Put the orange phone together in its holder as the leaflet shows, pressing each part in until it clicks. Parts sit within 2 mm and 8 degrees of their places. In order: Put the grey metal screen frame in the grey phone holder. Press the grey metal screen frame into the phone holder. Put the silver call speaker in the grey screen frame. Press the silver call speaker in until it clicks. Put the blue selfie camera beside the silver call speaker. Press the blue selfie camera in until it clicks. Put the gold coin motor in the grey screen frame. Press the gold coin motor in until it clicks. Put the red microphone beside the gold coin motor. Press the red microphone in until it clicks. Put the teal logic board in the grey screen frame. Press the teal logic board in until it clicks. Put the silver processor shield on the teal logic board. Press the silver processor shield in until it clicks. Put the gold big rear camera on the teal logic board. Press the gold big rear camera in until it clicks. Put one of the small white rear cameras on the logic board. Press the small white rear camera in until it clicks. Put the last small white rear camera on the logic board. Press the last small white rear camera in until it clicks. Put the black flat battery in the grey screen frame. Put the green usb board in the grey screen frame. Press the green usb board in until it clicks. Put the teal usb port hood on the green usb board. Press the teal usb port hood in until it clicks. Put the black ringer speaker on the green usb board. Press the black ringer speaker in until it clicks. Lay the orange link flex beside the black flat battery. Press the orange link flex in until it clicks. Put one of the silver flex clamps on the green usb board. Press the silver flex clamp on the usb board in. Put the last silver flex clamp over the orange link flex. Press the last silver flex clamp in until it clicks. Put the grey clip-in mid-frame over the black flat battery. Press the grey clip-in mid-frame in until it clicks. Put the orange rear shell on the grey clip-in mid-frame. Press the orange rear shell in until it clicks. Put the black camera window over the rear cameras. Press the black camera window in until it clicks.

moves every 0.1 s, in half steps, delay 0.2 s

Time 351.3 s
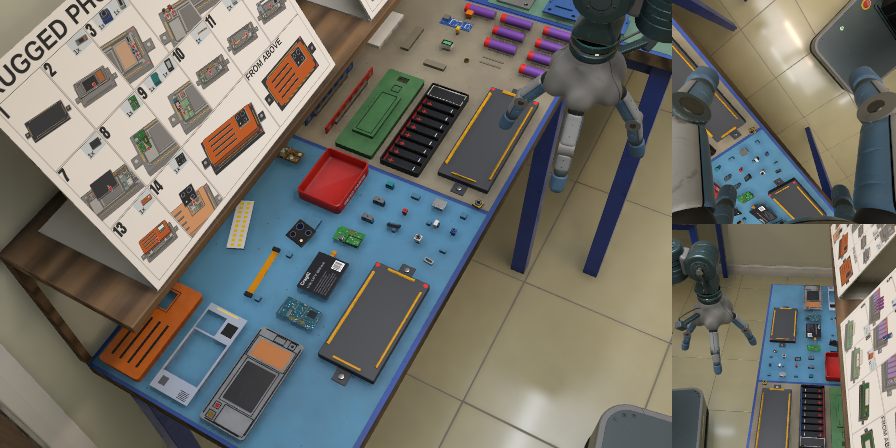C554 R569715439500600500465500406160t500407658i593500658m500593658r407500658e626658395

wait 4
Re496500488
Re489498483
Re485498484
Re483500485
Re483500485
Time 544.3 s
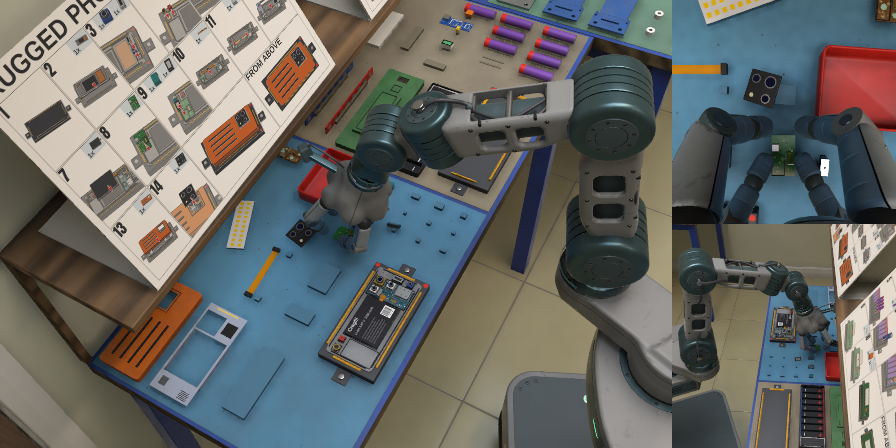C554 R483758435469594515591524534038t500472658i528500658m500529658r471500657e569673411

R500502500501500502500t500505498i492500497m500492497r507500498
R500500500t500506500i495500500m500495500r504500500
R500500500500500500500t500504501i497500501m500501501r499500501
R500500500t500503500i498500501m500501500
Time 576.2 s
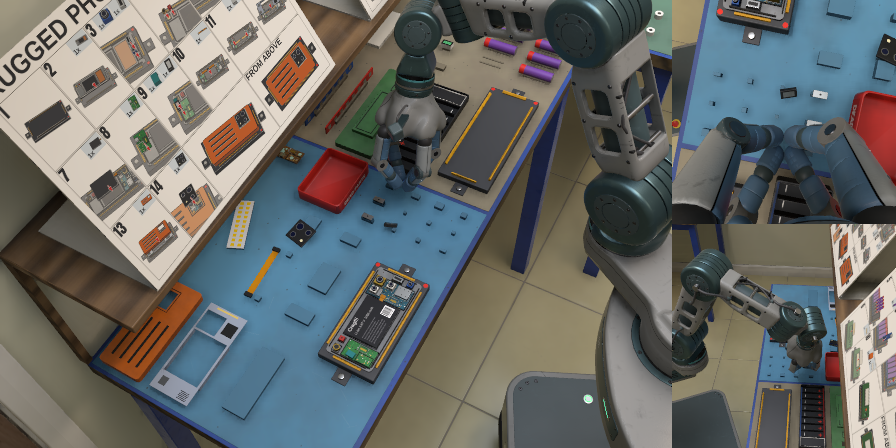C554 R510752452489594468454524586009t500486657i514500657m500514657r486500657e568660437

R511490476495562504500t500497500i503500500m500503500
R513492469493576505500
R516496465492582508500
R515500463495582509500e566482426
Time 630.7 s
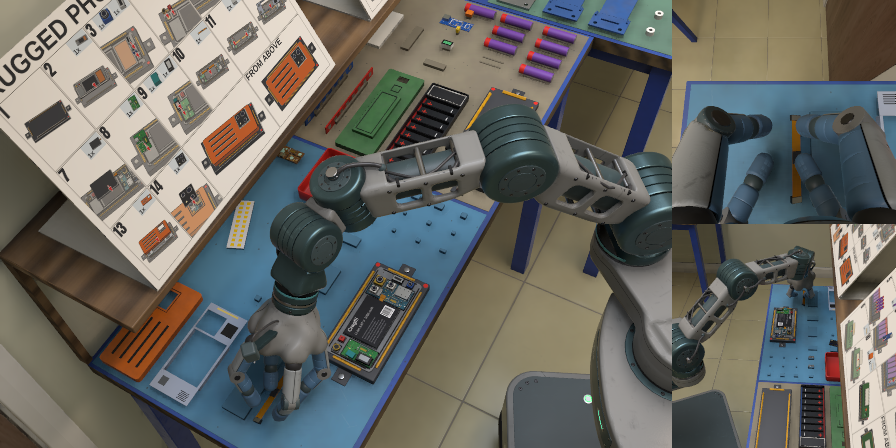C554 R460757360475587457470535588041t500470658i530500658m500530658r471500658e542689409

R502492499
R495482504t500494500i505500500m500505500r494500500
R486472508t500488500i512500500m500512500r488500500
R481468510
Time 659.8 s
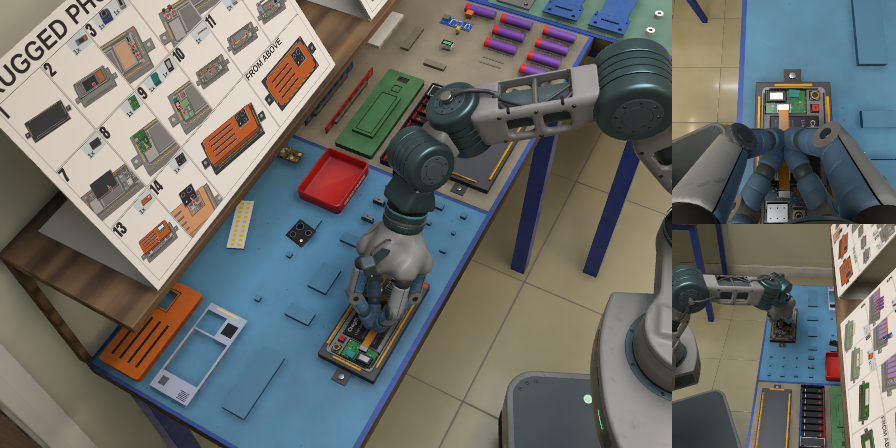C554 R497756389474586457470535589002t500491658i511500658m500512658r489500658e579677422

Rt500492500i507500500m500507500r493500500
Rm500507501r492500501
Rm500506501r493500501
Rm500506501
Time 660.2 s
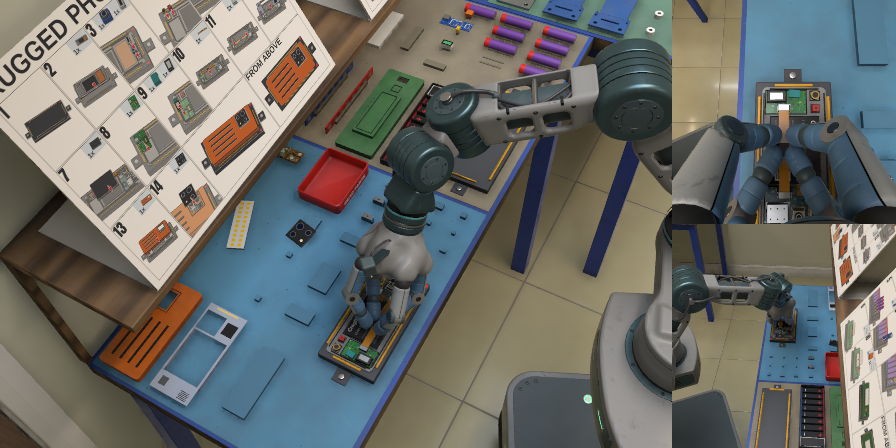C554 R497756389474586457470535589014t500483657i517500657m500516656r485500656e579677422

R500502500m500506502r494500502
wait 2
R500502500m500505503r495500503
R500500500
R500494500m500505503r495500503
R500488500t500494500i506500500m500511502r488500502
R500482500t500489500i511500500m500516501r484500501
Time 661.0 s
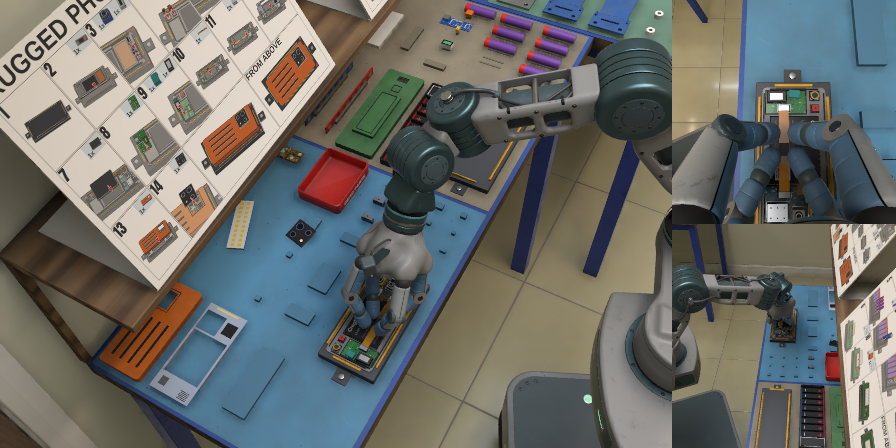C554 R497755389474586457470535589018t500481658i519500657m500519657r481500657e579677422

R499480498m500508499r492500499
R499484498m500502499r498500499
R500490500m500498499r502500499
R500494500
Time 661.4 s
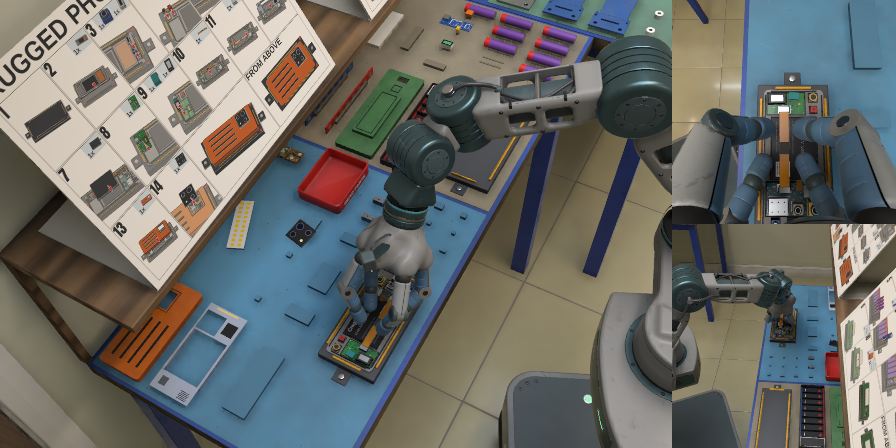C554 R497752389474587457470535589041t500472658i527500657m500532659r468500659e579676422

hold
hold
hold
R510502483
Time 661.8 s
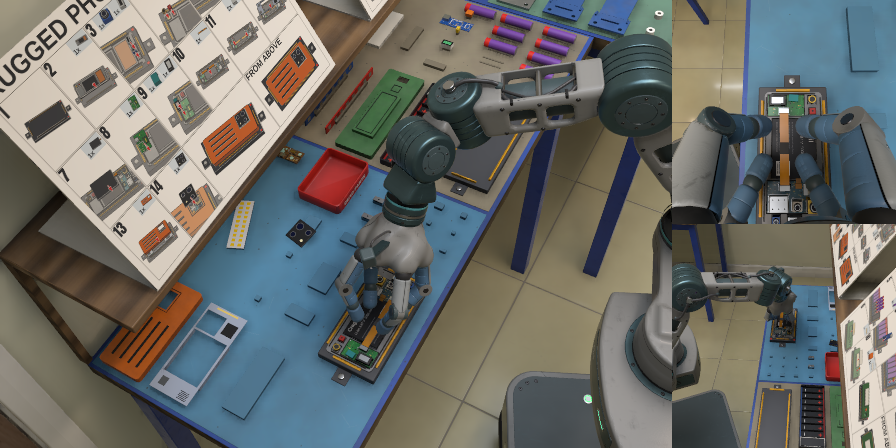C554 R497751389474587457470535589041t500470658i529500657m500530658r469500658e580675422

R517504469
R514508477
R505510491
R500512500
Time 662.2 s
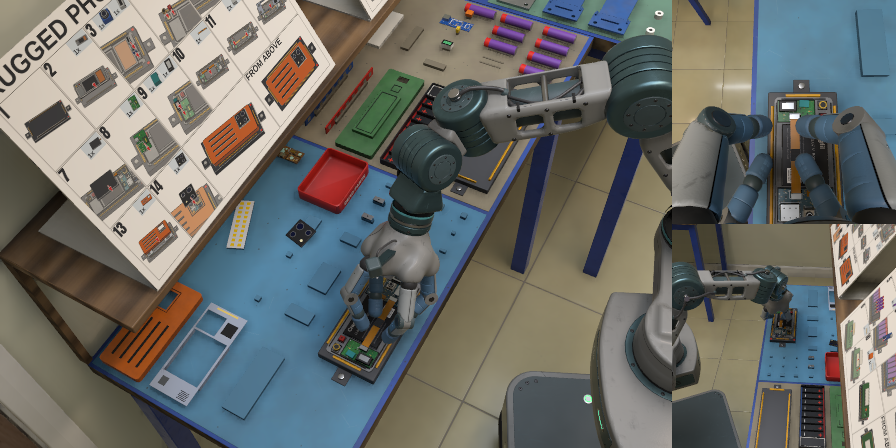C554 R499751385475587457470535589041t500470658i530500657m500530658r469500658e581674420

R500510500
R501510502
R501510502e497510499
R502512499m500501500
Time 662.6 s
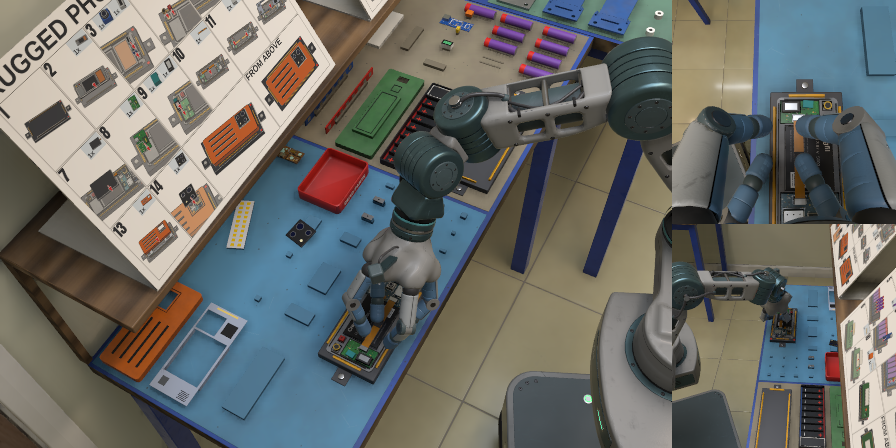C554 R499753385474586457470535589040t500470658i530500657m500529658r469500658e581675420

R504512498m500503501
R504512498
R504508498t500499500i501500500m500507502r500500499
R503494497m500508503
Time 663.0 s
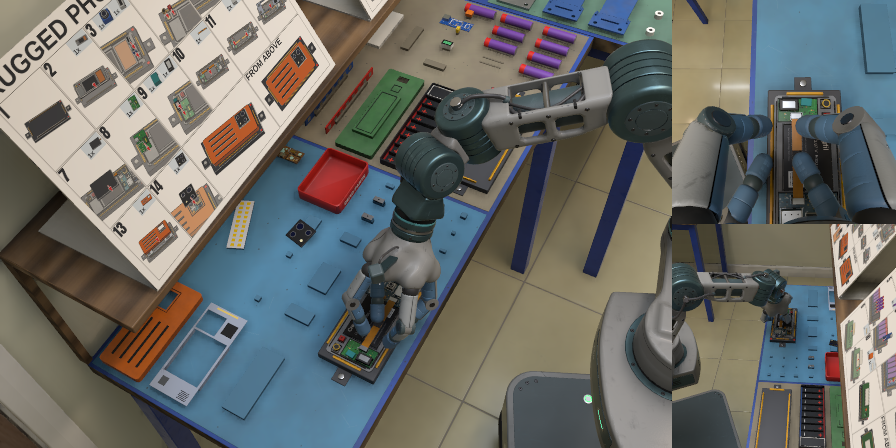C554 R499754385473586457470535589036t500470658i530500657m500526656r469500658e582675420

R501478497i501500500m500509503
R485468506m500508502
R473468514m500501500
R479482511m500498500
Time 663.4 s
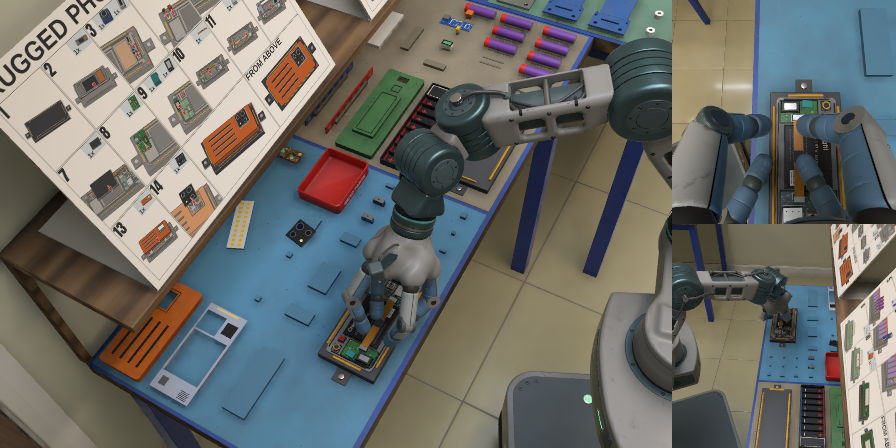C554 R499751385474587457470535589044t500470658i530500658m500533658r470500657e582675420

hold
hold
hold
R502494525500502500500t500506500i495500500m500493500r504500501
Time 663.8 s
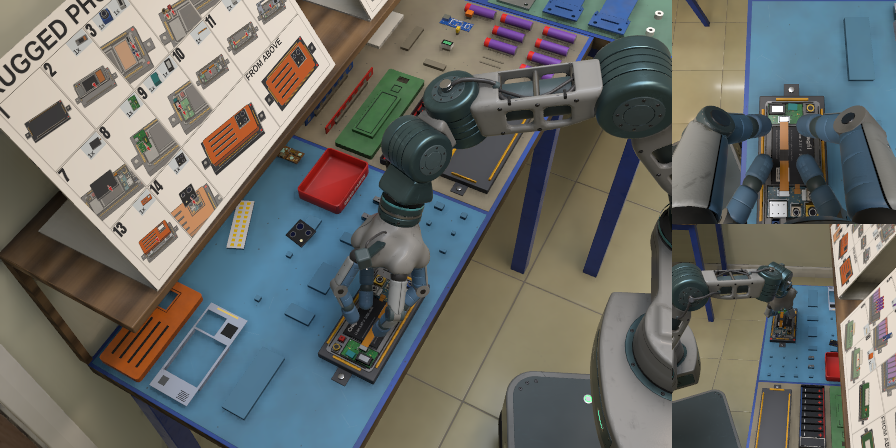C554 R496748387475587457470535589043t500470658i531500658m500532658r470500657e579675421

R504490557500504500500
R508492590500508500500t500506500i495500500m500493499r504500500
R509498609500510500500t500501500i499500500m500497499e515508541
R512502616500510500500t500505498i493500497m500492497r507500497e508512544
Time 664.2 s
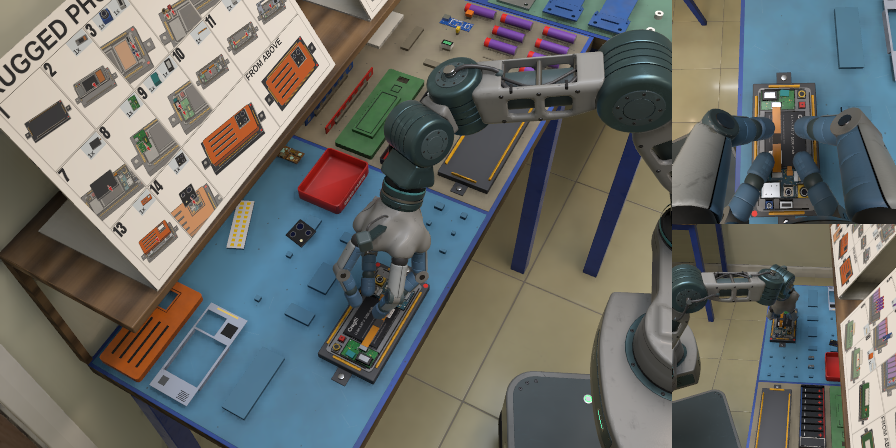C554 R496747395473587457472535589032t500475658i527500658m500526658r473500658e580675423

R511506619500510500500t500501500i497500500m500498500r504500500e507514547
R511508617499510498500t500504498i495500498m500496498r504500498e503514549
R511510617499512498500t500506498i492500497m500492497r507500497e501516549
R511514617502512499500t500499501i501500501m500502501r499500501e498522551
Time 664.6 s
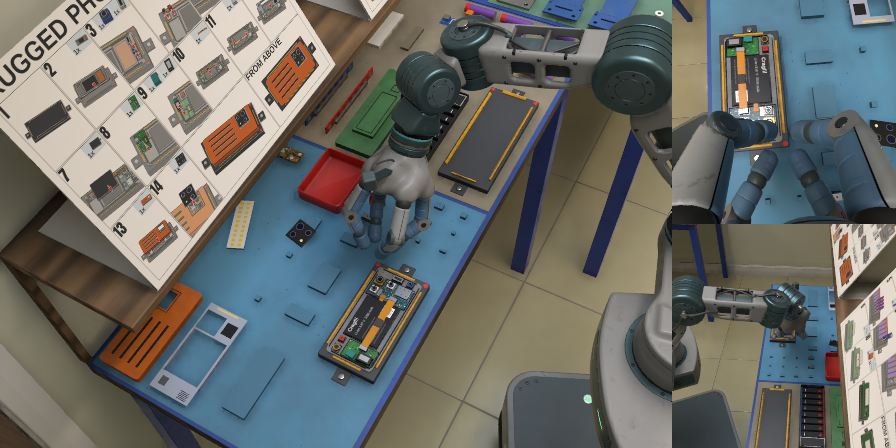C554 R499747421470586460479535591024t500478657i522500657m500521657r478500657e582677433

R510516611502510499500
R509514587500508500500
R506514560500506500500
R502508530
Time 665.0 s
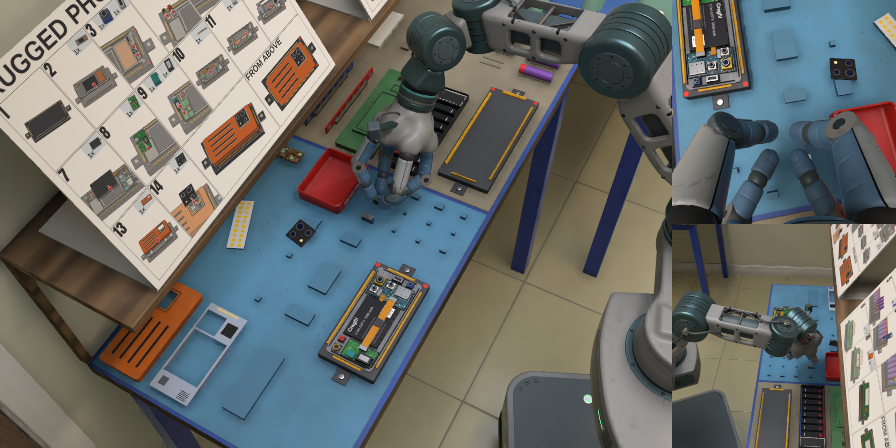C554 R501750445467587462487535593024t500478658i521500657m500521657r478500657e582681444

R499502509
hold
hold
R475510472
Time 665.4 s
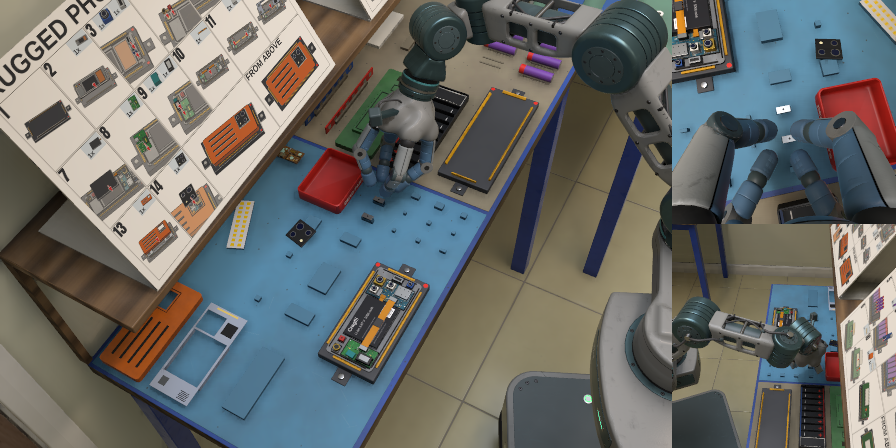C554 R502752451467587463488535593026t500477658i522500657m500523657r477500657e581683448

R453520446
R456524447
R473522466
R487516484
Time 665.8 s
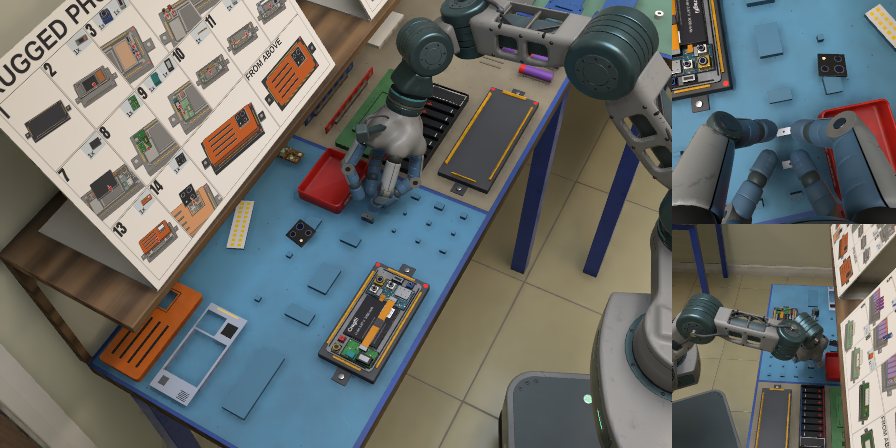C554 R495754444467587463488535593026t500477658i523500657m500523657r477500657e578683446

R493512494e499510498
R500508500
R503506501t500506500i494500500m500494500r506500500
Ri490500500m500490500r510500500
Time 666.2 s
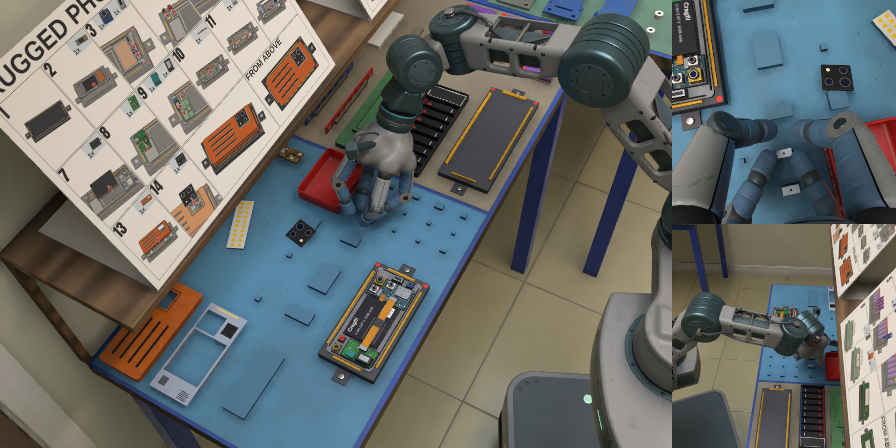C554 R493758441467587463488535593026t500477658i523500657m500523657r477500657e576685444

Rt500506500i495500500m500495500r505500500
R501500502t500506500i495500500m500499500r501500500
Rt500503498i497500498m500495497r505500497
Rm500494497r506500497
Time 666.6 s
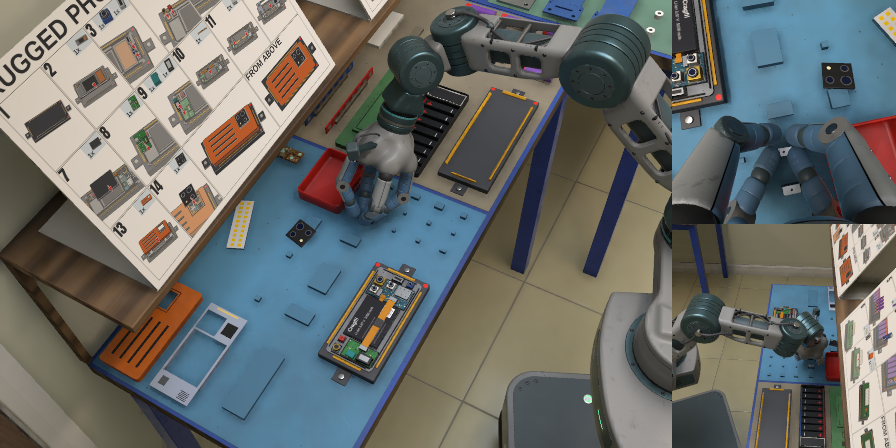C554 R493758441467587463488535593015t500484658i516500658m500518659r481500659e576685444

hold
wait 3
R500496500
R501492502
R508482508
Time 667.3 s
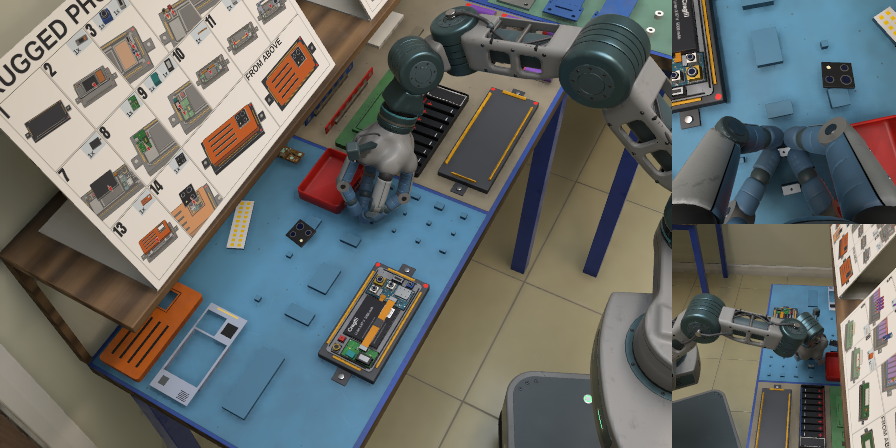C554 R493758441467587463488535593013t500486656i513500656m500518658r481500658e576685444

R517474519
R537472541
R550476557
R537486541
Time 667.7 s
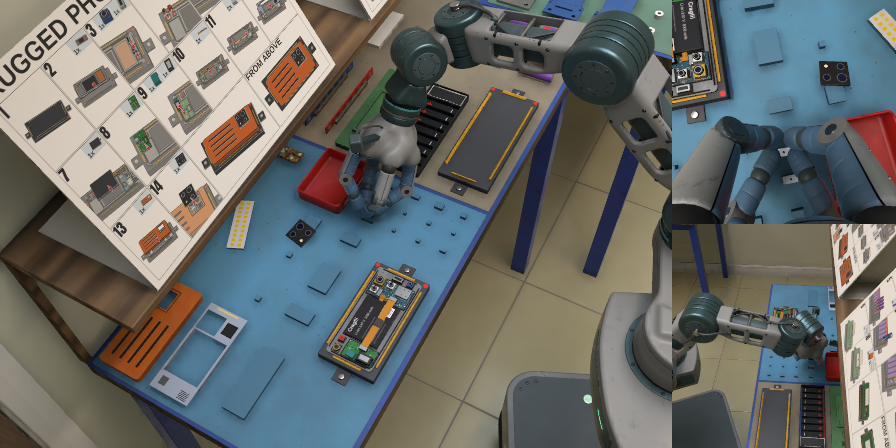C554 R495755443467587463488535593013t500486656i513500656m500518658r481500658e578684444

R513496514
hold
R499500498
hold
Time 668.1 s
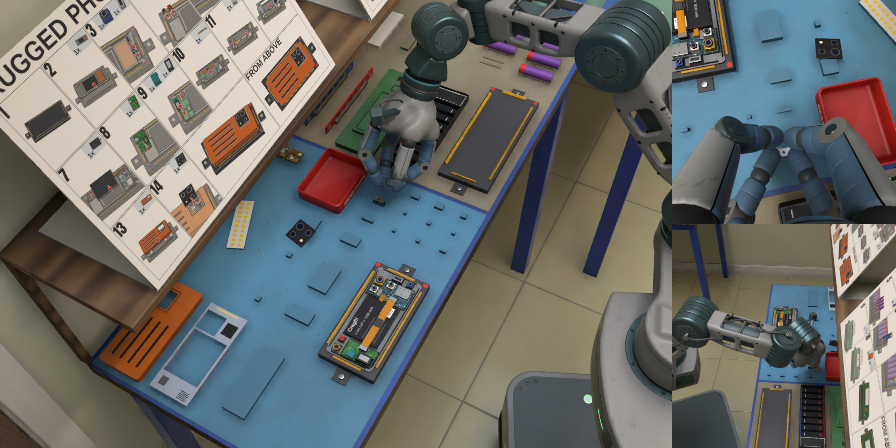C554 R502751451466587463488535593013t500486656i513500656m500518658r481500658e582682448

R497498484
R494492461500498500500
R489490433500496500500e502492469
R484490407500492500500e500492459
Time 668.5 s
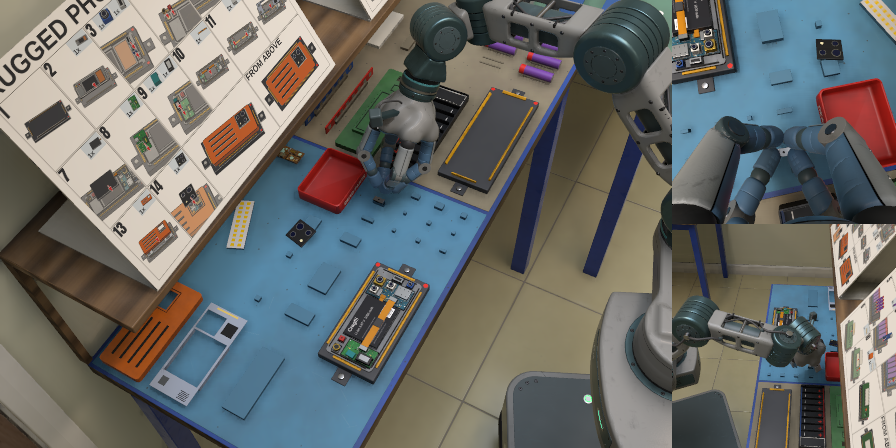C554 R502751450467587463488535593013t500486656i513500656m500518658r481500658e582682447

R483490394500490500500
R483492388500490500500
R483496388500492500500
R485498387500492500500
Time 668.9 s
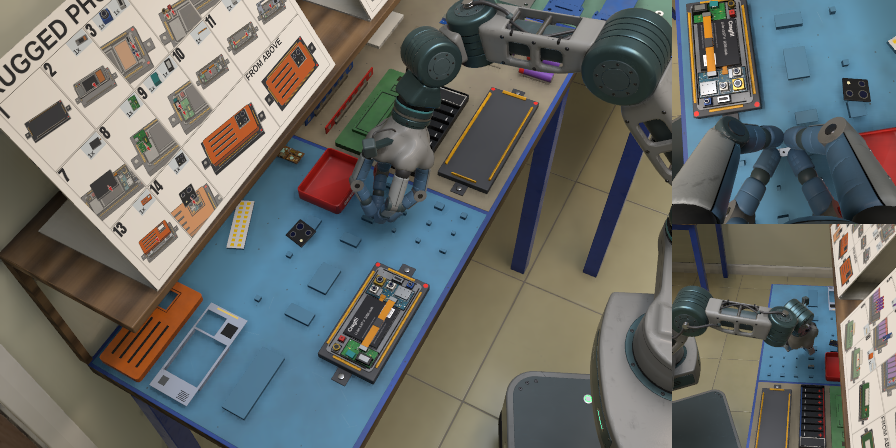C554 R499749431469587461483535592013t500486656i513500656m500518658r481500658e582679439

R485500389500490500500e487496460
R482502390500490500500e485502459
R481506389500492500500e480500458
R483510388498490501500e481500460
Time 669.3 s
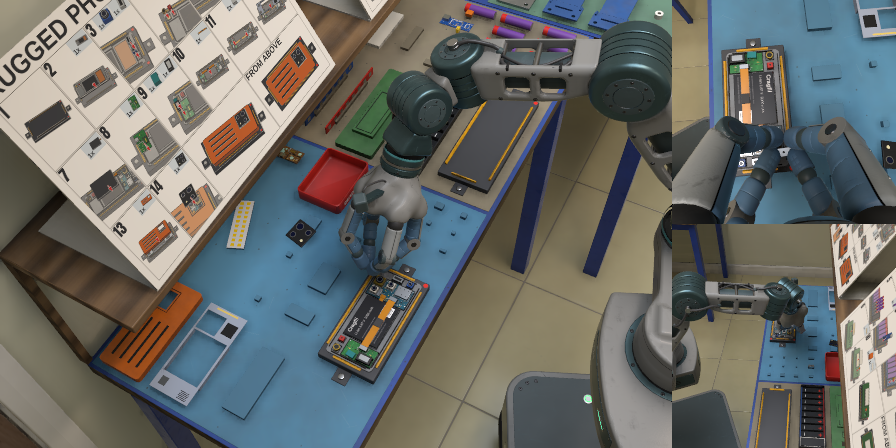C554 R495749407472587459477535591013t500486656i513500656m500518658r481500658e580677429

R485514404498492501500e477504466
R490514430501494502500e484506472
R494512459
R497506484
